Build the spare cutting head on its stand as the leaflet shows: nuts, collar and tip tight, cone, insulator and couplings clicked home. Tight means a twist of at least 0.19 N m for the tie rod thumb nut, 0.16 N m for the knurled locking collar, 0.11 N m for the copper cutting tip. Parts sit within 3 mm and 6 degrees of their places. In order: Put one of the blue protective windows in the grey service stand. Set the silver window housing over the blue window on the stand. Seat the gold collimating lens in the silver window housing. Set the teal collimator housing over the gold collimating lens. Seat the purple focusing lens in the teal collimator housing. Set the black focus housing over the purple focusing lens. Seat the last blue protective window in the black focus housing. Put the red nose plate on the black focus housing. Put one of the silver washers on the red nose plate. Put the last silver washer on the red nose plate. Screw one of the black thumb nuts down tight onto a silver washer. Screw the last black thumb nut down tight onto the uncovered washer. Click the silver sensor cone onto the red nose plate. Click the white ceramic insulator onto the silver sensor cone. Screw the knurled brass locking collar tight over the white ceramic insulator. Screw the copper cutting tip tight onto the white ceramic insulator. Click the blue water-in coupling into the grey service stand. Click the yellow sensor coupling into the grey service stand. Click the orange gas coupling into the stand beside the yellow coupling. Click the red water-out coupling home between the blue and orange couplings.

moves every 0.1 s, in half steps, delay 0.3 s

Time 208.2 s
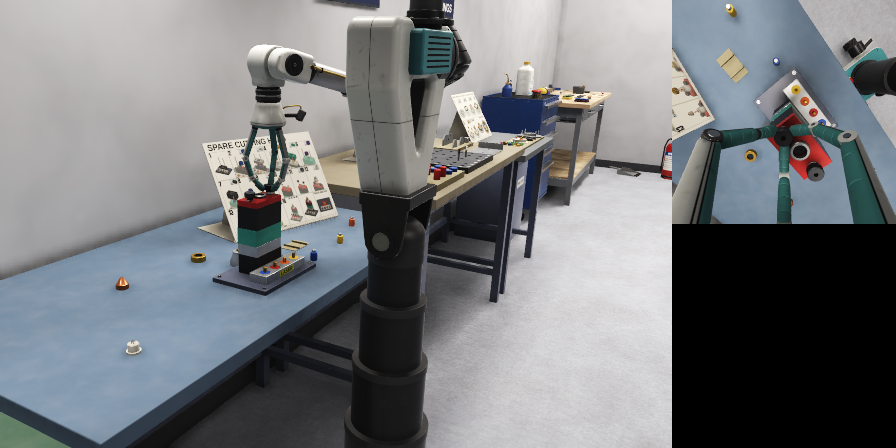C517 R461584603500600500466500406017t500484698i513507699m487508699e542530639

R499500498501644502500e506504499
R499500498501644502500t500526490m529477484e509486505
R501500497501644502500
R501500497500644500500e509486505
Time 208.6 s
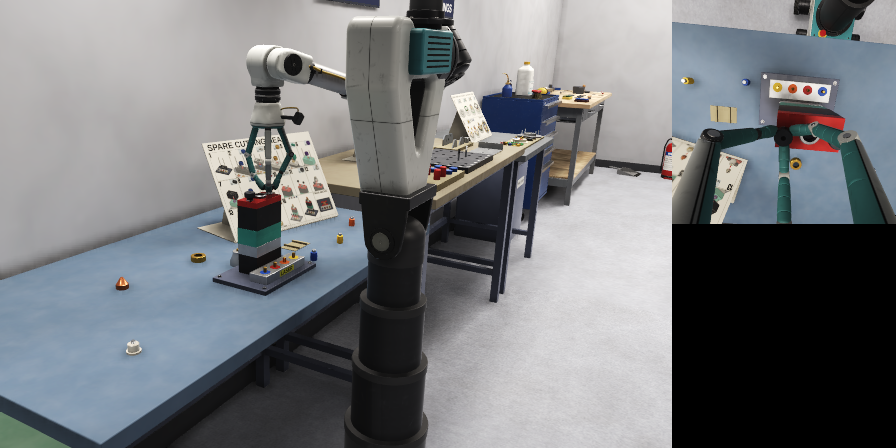C517 R461584603500600500414500450017t500484698i513507699m488507699e542531638

R502500499498644501500
R502500499498644501500
R501500497500644500500
R501500497500644500500
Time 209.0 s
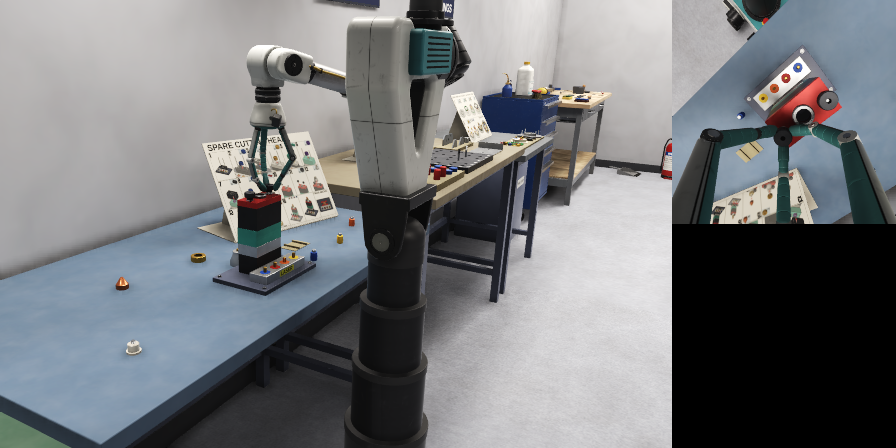C517 R461584603500600501404500527017t500484698i512507699m487507699e542530639

R501500497500644500500
R503500497501644502500i470479484
R503500497501642502500
R502500495500642500500
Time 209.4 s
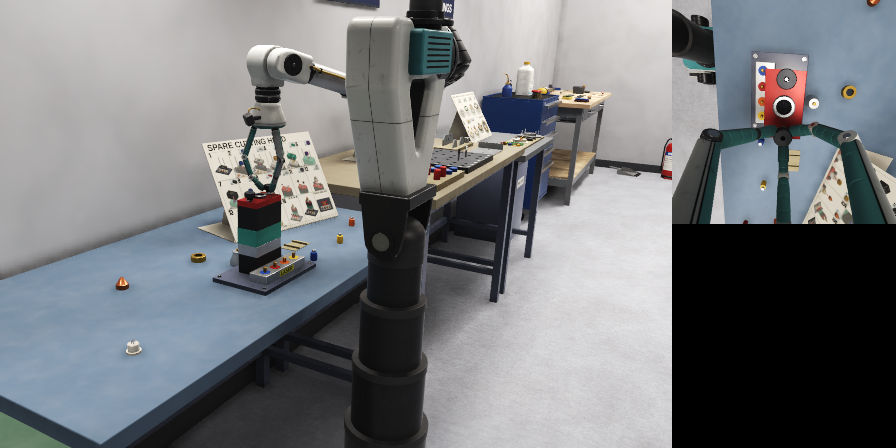C517 R461584603500600500452500588017t500484698i512507699m487507699e542531639

R500500496500636500500t500520493i477483489m523483489
R500500496500600500500t500507498i492494497m508494497e506502499
R500500496500550500500t500499500i501500500m499500500
R500500496500478500500t500499500i501501500m499500500
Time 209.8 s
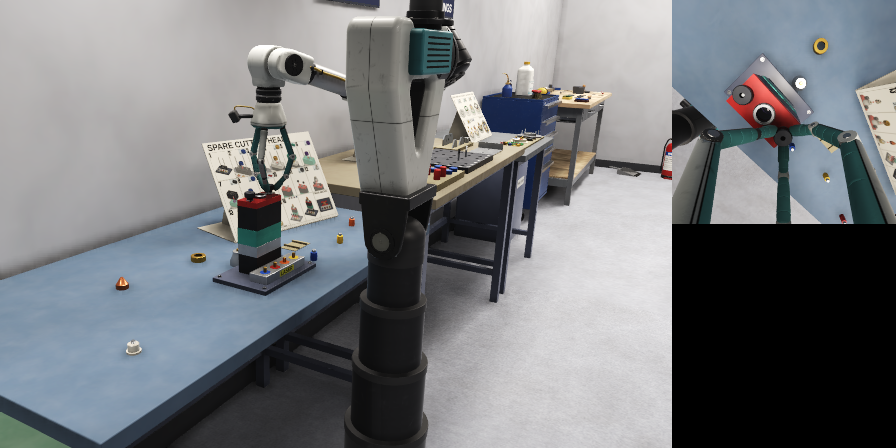C517 R461584603500600500529500596017t500484698i512507699m487507699e542533638

R500500496500418500500t500498500i501501500m499500500
R500500496500376500500t500498500i501501500m499500500
R501496497500360500500t500494500i506502500m494504500
R501496497500354500500t500494501i508503500
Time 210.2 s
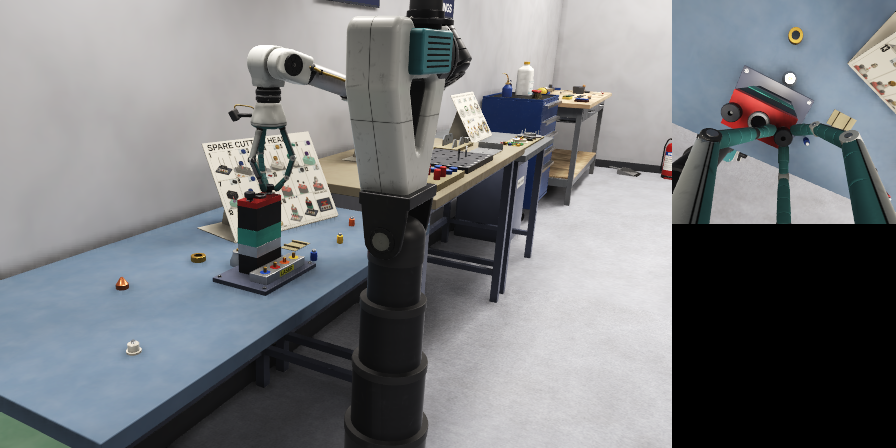C517 R461584603500600500549500587022t500482698i514508699m485508699e542533638

R501496497500352500500i506503500
R500496496500352500500t500499501m498502500
R500496496500352500500
R500496496502352499500
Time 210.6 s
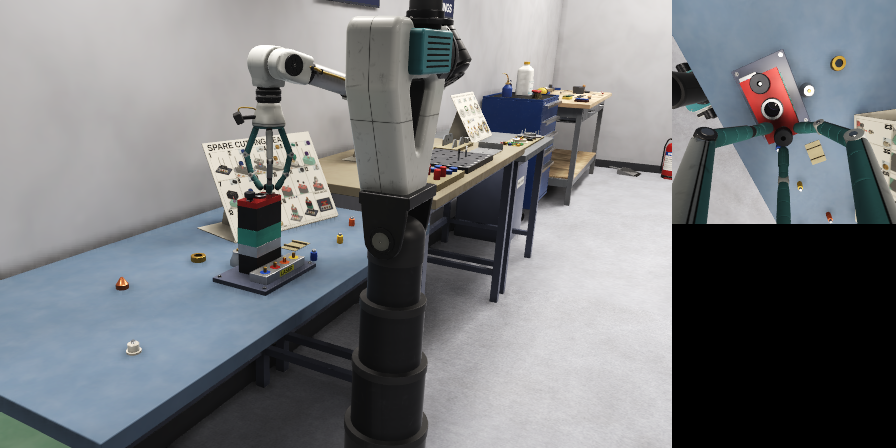C517 R461584603500600500476500597035t500476699i521511699m479511699e543532638

R501496497502352499500
R501496497502352499500
R501496497499352498500e507482506
R501496497499352498500
